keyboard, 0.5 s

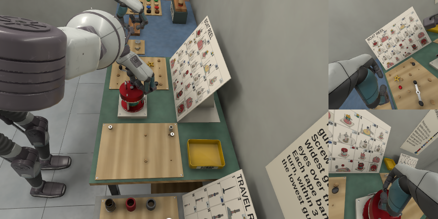R -42 622 592, 1 100 0, 81 0 -59, 2, tips 24 41 133, 27 74 135, 9 54 93. L -103 539 902, 0 100 0, -100 0 -7, 13, tips 24 -35 134, 26 -81 135, 9 -54 93. Base. Camera 728, 6 78 62, 100 -8 0

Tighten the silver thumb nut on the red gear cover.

R> w1 e17 x2 thumb 2 12 -6 index 2 -11 -5 middle 0 -1 -7
